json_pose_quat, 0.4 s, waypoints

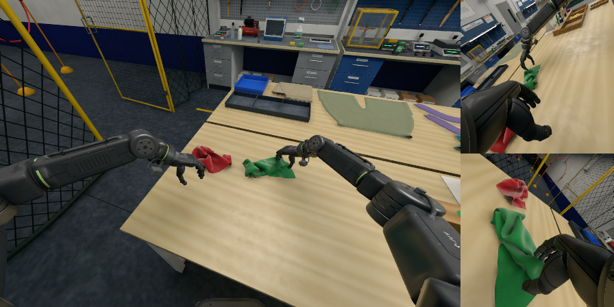R 656 -248 50, 4 4 -100, 74 67 5, 48, tips 12 9 105, 18 69 106, 3 69 106, -11 69 102, -23 72 92. L 479 127 167, -15 -9 -98, -49 87 0, 44, tips 12 -11 104, 17 -68 105, 4 -67 105, -11 -68 102, -23 -69 92. Base. Head 0 45. Camera 136 0 635, 70 0 -71, 0 -100 0
{"right": {"position": [0.656, -0.248, 0.050], "rotation": [0.009, 0.403, 0.915, 0.024], "gripper": 0.048, "thumb": [0.012, 0.009, 0.105], "index": [0.018, 0.069, 0.106], "middle": [0.003, 0.069, 0.106], "ring": [-0.011, 0.069, 0.102], "little": [-0.023, 0.072, 0.092]}, "left": {"position": [0.479, 0.127, 0.167], "rotation": [0.083, 0.251, -0.964, 0.023], "gripper": 0.044, "thumb": [0.012, -0.011, 0.104], "index": [0.017, -0.068, 0.105], "middle": [0.004, -0.067, 0.105], "ring": [-0.011, -0.068, 0.102], "little": [-0.023, -0.069, 0.092]}, "base": [0.000, 0.000, 0.000], "head": [-0.001, 0.786]}

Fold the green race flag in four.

{"right": {"position": [0.666, -0.233, 0.041], "thumb": [0.012, 0.008, 0.105], "index": [0.018, 0.070, 0.106], "middle": [0.003, 0.070, 0.105], "ring": [-0.011, 0.070, 0.102], "little": [-0.023, 0.071, 0.092]}, "left": {"thumb": [0.013, -0.011, 0.104]}}
